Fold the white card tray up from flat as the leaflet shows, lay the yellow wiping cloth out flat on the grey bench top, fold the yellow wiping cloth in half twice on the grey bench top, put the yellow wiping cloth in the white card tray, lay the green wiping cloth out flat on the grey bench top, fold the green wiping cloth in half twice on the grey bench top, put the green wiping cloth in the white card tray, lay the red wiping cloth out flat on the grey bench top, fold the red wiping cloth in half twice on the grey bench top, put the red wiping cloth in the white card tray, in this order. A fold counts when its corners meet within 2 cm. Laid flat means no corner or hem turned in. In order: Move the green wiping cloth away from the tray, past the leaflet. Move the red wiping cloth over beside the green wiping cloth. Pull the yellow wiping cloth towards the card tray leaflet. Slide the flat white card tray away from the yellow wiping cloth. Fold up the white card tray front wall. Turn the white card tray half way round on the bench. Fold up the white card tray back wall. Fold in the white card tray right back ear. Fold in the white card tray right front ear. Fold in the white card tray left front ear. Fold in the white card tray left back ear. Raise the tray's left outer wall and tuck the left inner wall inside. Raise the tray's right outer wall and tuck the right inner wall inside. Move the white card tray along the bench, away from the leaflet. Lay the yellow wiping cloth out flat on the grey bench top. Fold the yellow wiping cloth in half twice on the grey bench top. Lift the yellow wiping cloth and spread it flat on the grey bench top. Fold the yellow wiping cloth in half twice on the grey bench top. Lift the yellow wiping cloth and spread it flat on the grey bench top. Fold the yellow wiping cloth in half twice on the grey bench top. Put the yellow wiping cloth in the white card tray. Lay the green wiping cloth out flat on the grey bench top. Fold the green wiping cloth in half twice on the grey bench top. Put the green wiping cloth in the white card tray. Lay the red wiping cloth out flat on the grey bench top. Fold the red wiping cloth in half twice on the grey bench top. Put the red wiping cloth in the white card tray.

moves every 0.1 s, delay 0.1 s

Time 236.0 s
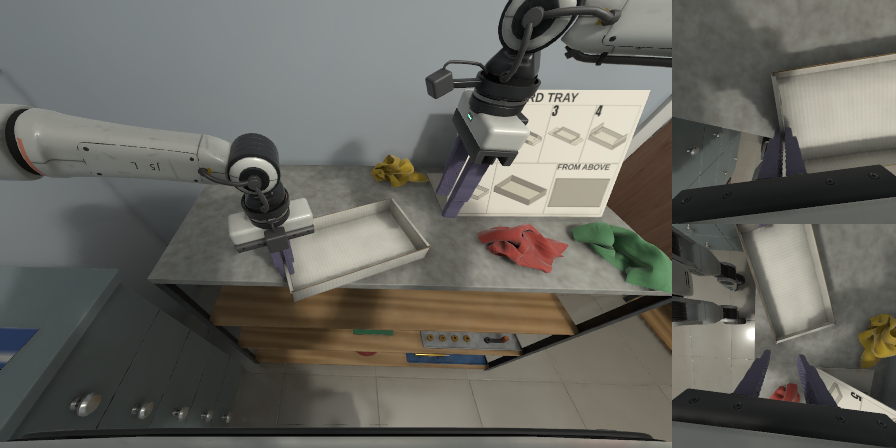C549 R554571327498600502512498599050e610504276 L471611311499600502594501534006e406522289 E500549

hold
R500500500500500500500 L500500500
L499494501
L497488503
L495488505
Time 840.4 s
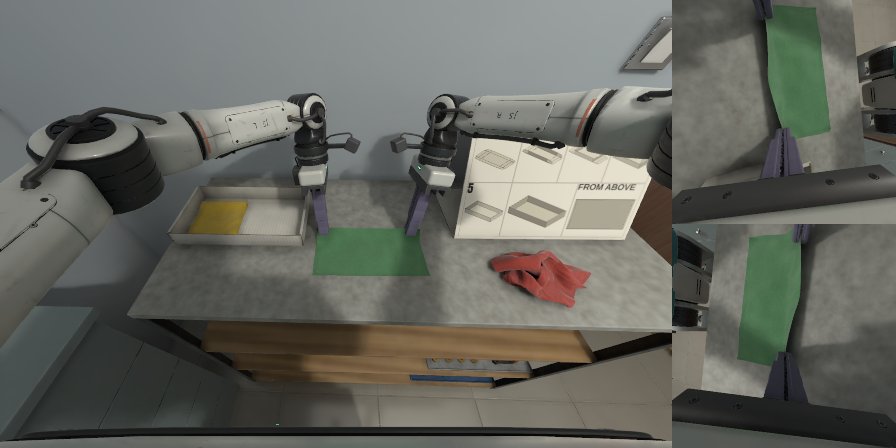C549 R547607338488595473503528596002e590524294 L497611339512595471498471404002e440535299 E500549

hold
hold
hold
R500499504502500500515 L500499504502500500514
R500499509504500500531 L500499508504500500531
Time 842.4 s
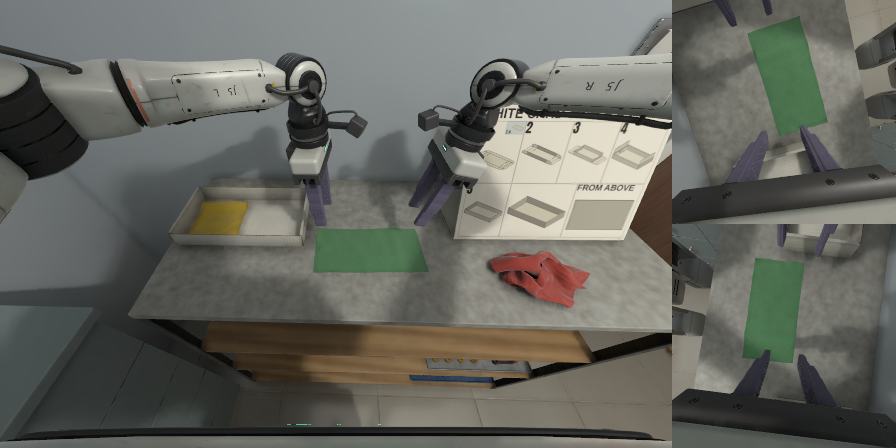C549 R548591338476597499502502600050e607512282 L498595341511599496483498401063e428521296 E500549

R506493487501501510500 L509493492502513501504
R508494486501501510500 L510494492502513501500
R508494486501500510500 L509496492502514500504
R508495486501500510500 L509497492502514500500
R507496487501500510500 L509498492502513501504
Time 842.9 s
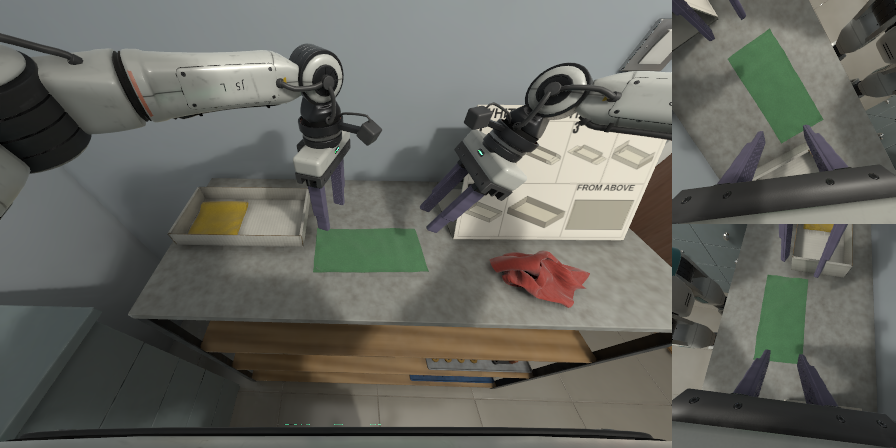C549 R552587331459591502503500600050e620516271 L504592335510600498458502409071e430519297 E500549

R506497488500500510500 L510498493502513501500
R505498489500500510500 L510499494502514501500
R503498490501500509500 L509500495501514501500
R502498490500500507500 L509500496500515501507
R502499490500500505500 L508501496500516501500
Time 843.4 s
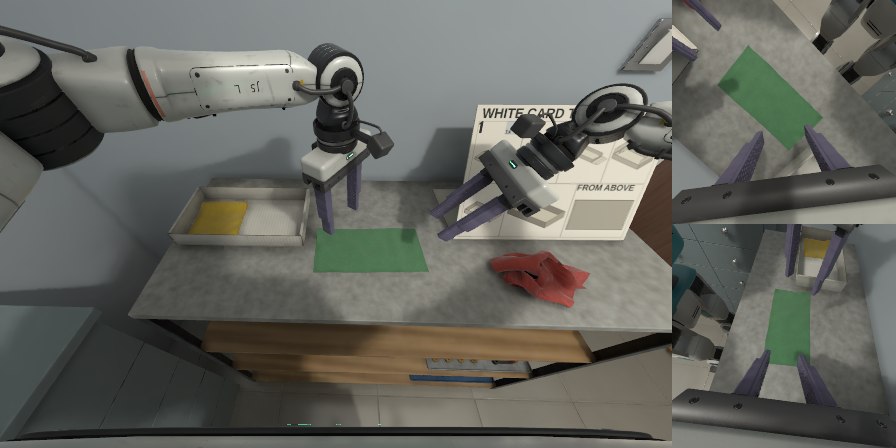C549 R555586324443582503504499600050e629523260 L509591331507600499436504423081e434519297 E500549

R502499491500500505500 L508503496500516500500
R502499492500500506500 L508504496500515500500
R503499492500500506500 L509505495500515501506
R503499492500500506500 L509506496501516501500
R502499493500500506500 L509506497501516501500
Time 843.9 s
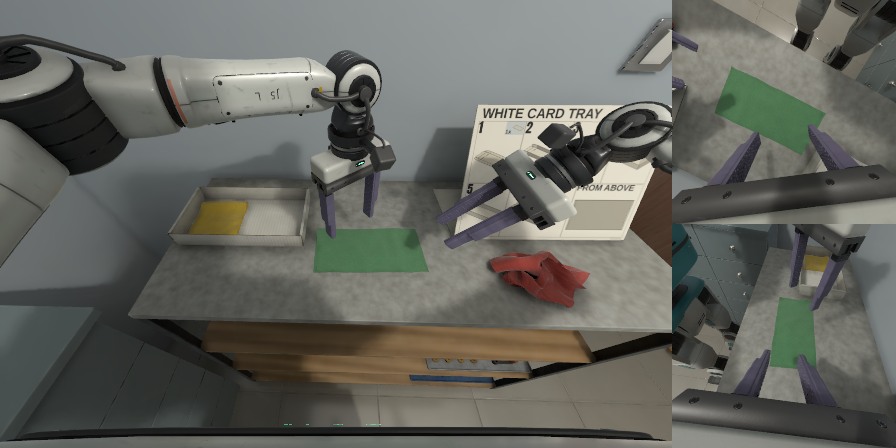C549 R557585320435576503504499600050e633526253 L514593327505600497416503446088e438520298 E500549

R501499493500499506500 L509506497500515501500
R501500493500499506500 L509507497500515501506
R501499493500500506500 L510508497501516501500
R501499494500500506500 L510508497501516501500
R501499495500500505500 L510509498500515500500
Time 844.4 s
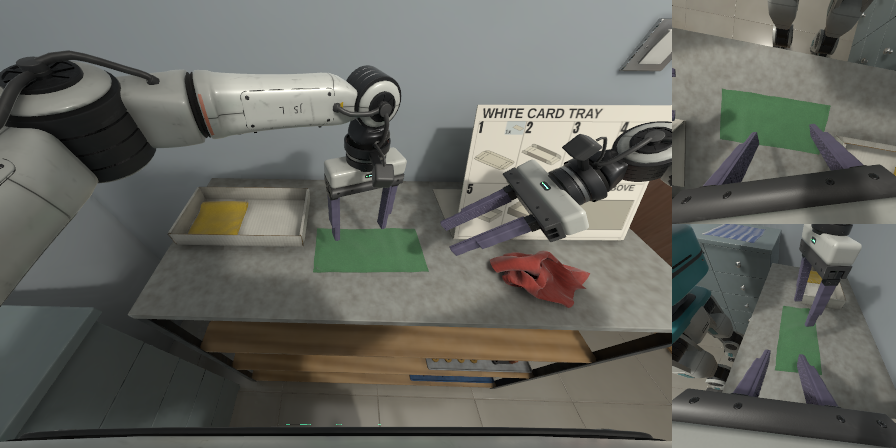C549 R558585316427568503503499600050e636529247 L519597325502600497404501473094e444523298 E500549

R500499495500500505500 L509511499500515500506
R499499495500500506500 L509512499500516501500
R500500495500500506500 L509511499501515501500
L506507499501509501500
R500500499 L502503500
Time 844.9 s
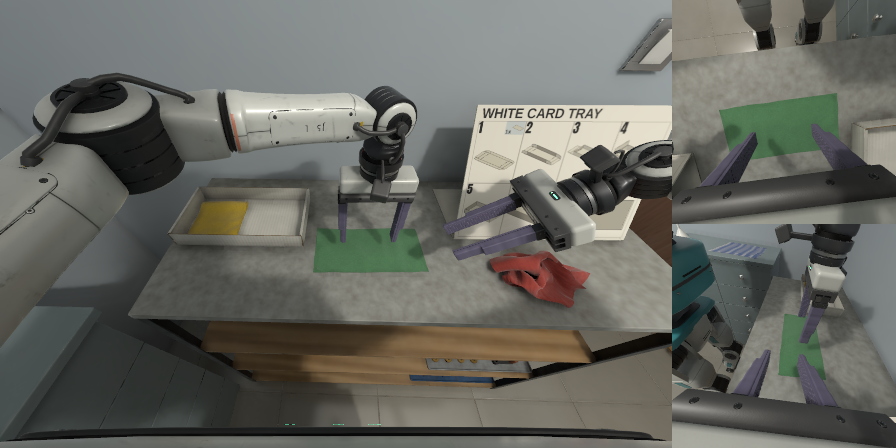C549 R558585313420560503504499600050e637531243 L523603323500600497400500501100e450527298 E500549

hold
hold
L501509502
L502518505
L502521505
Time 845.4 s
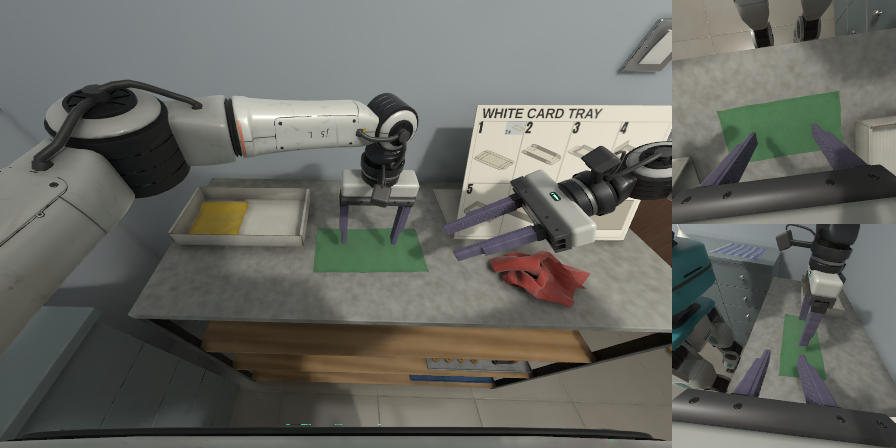C549 R558585313420560503503499600050e637532243 L523606324500600497400500502100e451528298 E500549

L501518503
L500514501
L500510500500500499500
L500507500
L499505500
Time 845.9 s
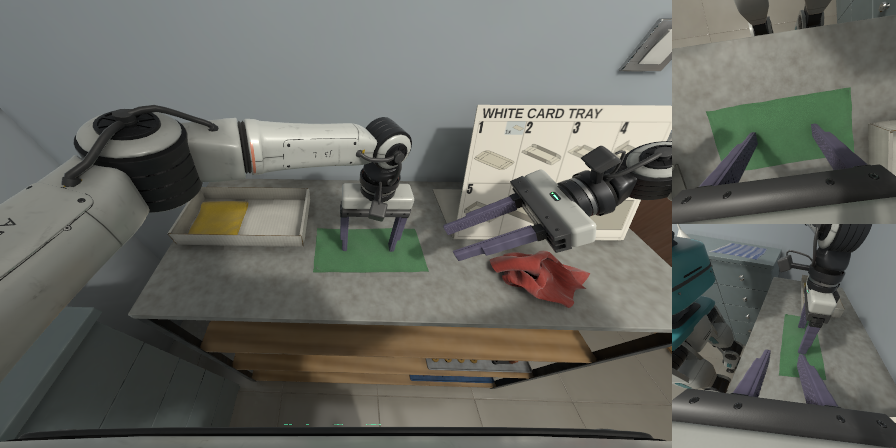C549 R558585313420560503503499600050e637532243 L524614325500600497400500502100e452533298 E500549

L500503500
L500501500
hold
hold
L498501498500495500500
Re500500500 L497501496500490500500e496495500
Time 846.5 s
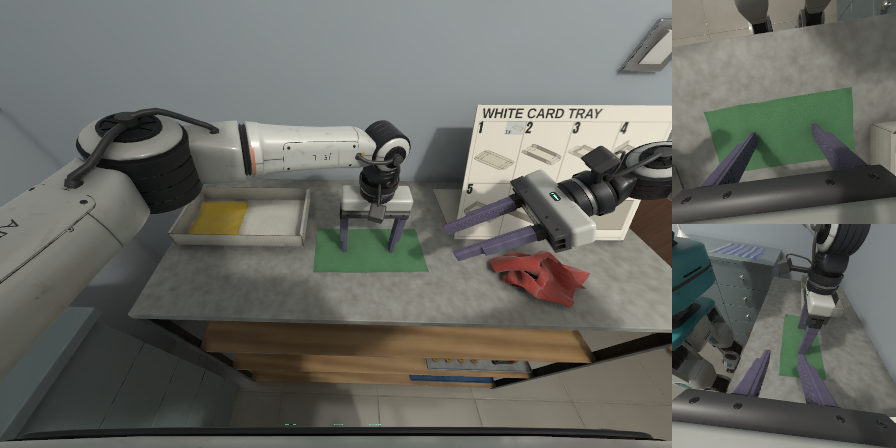C549 R558585313420560503503499600050e637532243 L524615325500600497400500502100e452533298 E500549

L496501496500489500500
L496501496500488500500
L496501495500488500500
L496501495500488500500
L496501496500489500500
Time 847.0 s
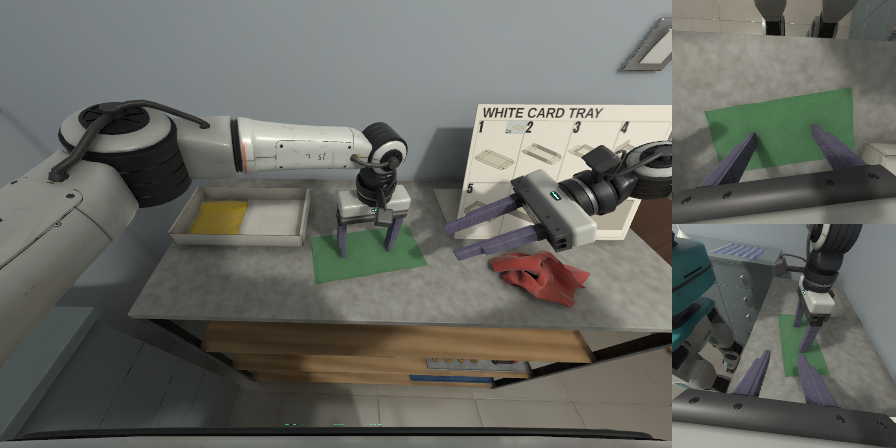C549 R558585313420560503503499600050e637531243 L522614323501600498402500481100e450531298 E500549

L496501496500488500500
L497501495499487500500
L497501495499487500500
L496501495500486500500
L496500495500486500500
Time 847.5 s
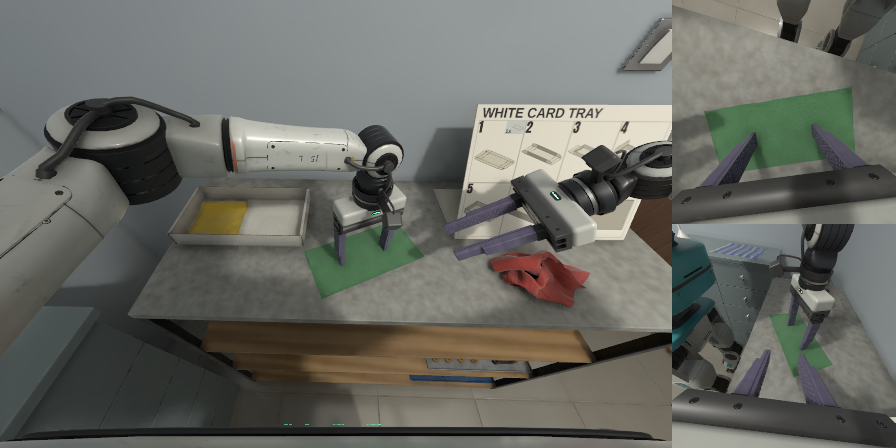C549 R558585313420560503503499600050e637531243 L521614322501600497408500460100e447531299 E500549

L497501494500486500500
L498501494500486500500
L497501495500486500500
L497501495500486500500
L497501495500486500500
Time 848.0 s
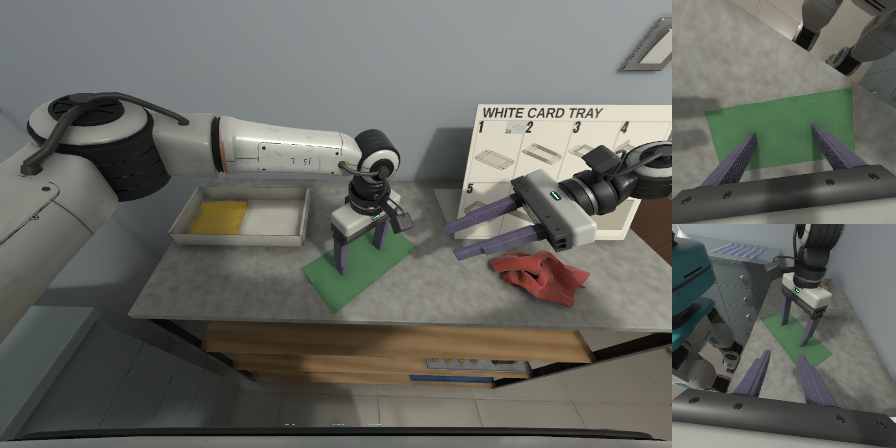C549 R558585313420560503503499600050e637531243 L520614320502600498422500437100e445529299 E500549

L497500494500486500500
L497501494500487500500
L497501494500488500500
L496501494500488500500
L496501494500487500500
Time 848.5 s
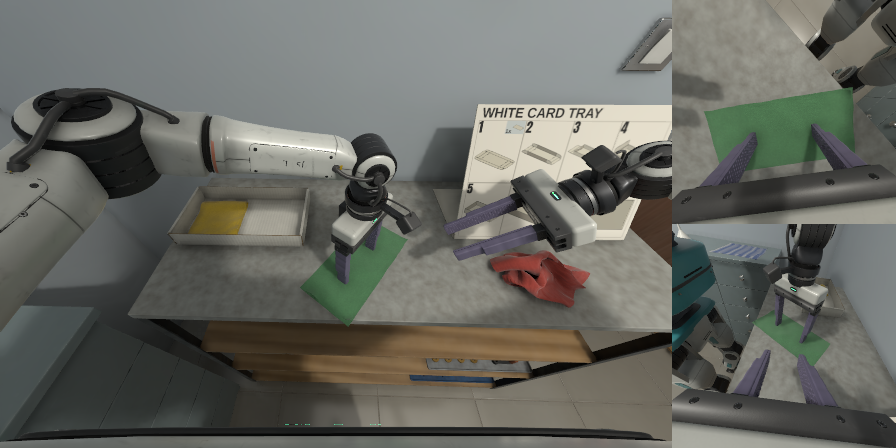C549 R558585313420560503503499600050e637531243 L518614318502600499439500421100e443528299 E500549

L496501494500487500500
L497501494500487500500
L497501494500487500500
L497501494500488500500
L496501495500489500500
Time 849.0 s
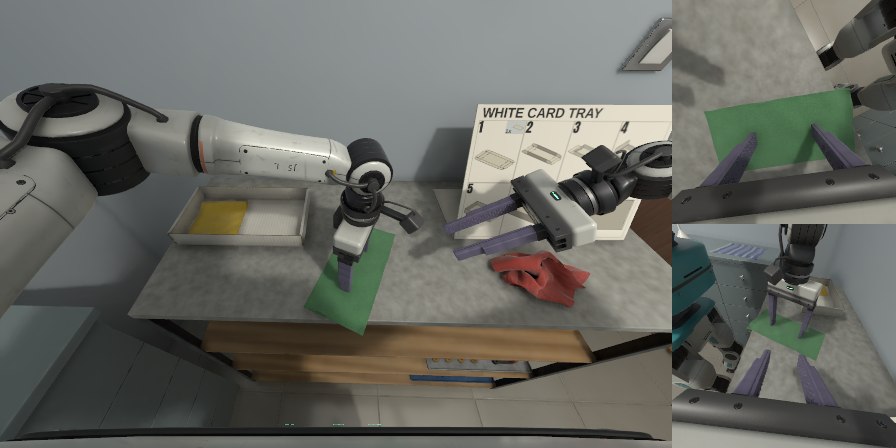C549 R558585313420560503503499600050e637531243 L516614316502600499462500408100e440527299 E500549

L496501495500489500500
L496501495500490500500
L497501494500490500500
L497501495500490500500
L498501496500490500500
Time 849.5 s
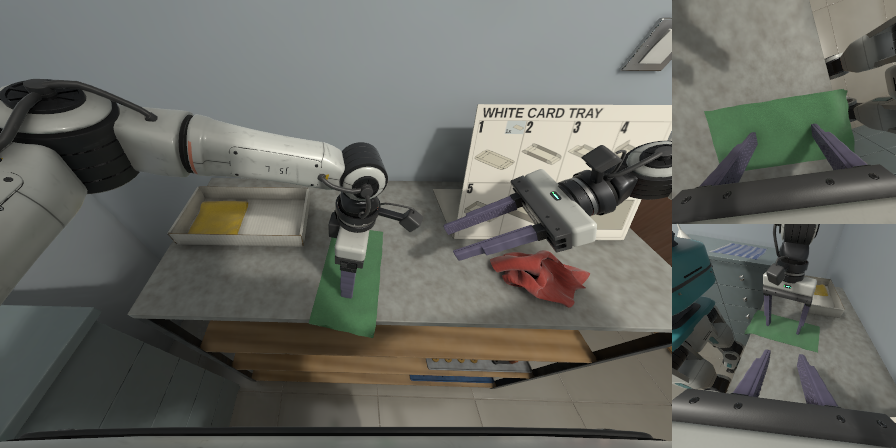C549 R558585313420560503503499600050e637531243 L513614314502600500481500402100e438527298 E500549

L498501496500490500500
L497501496500491500500e499494499
Re499498501 L498501498500494500500
hold
hold
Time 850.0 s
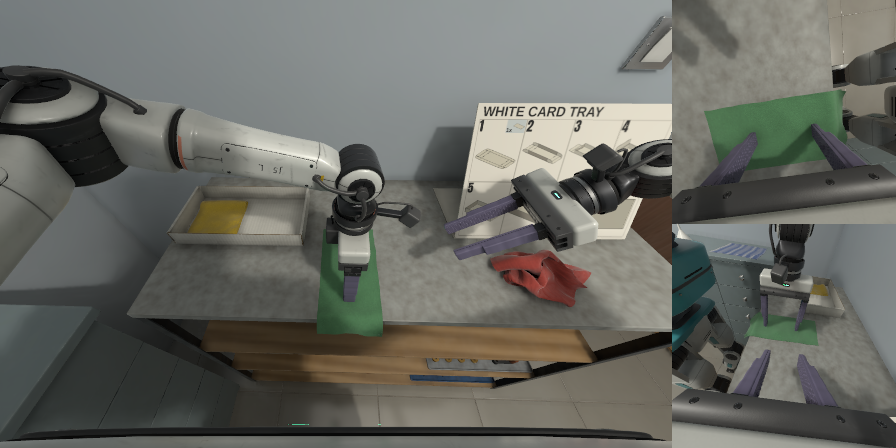C549 R558584313420560503503499600050e637531243 L511614312502600500497500400100e437524298 E500549

hold
L500496500
L499492499
L499488500
L500487500501500500495
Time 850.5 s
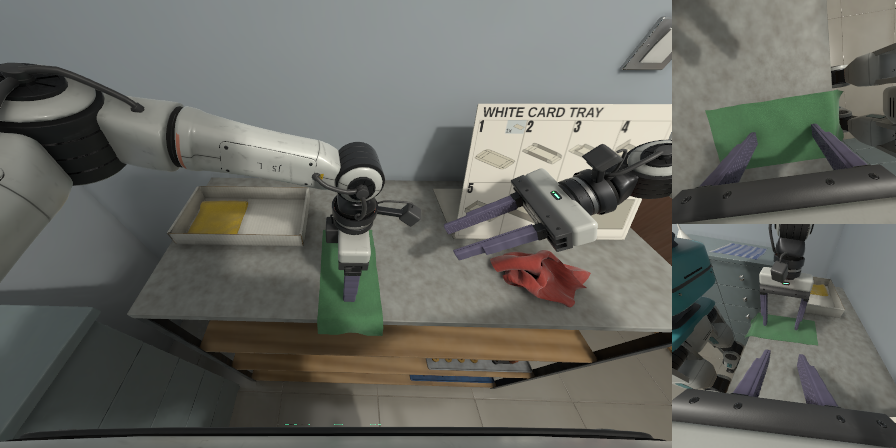C549 R558584313420560503503499600050e637530243 L511612312502600500498500400100e437523298 E500549

L501487501505500500500
L500488503509500499490
L500487503510500499500
L500486503511500499495
L500485503511500499500
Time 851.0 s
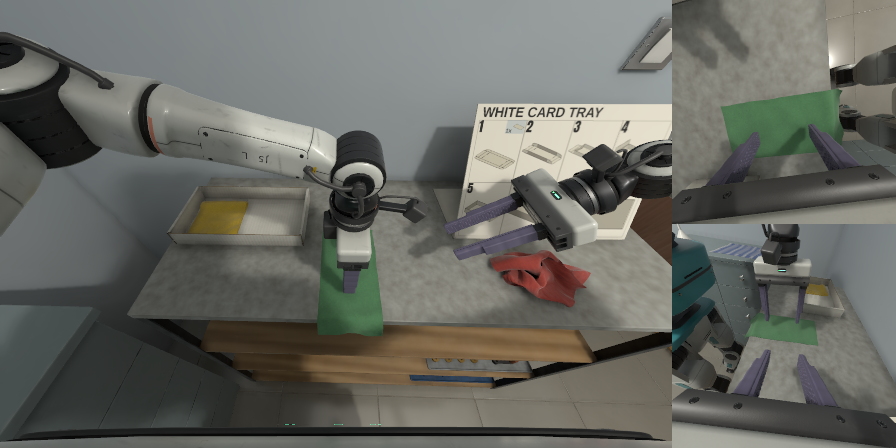C549 R558584313420560503503499600050e637530243 L511605313503599511498511401090e436517297 E500549

L500485503510500499500
L500491502506500499500
L500497500
hold
L500500500
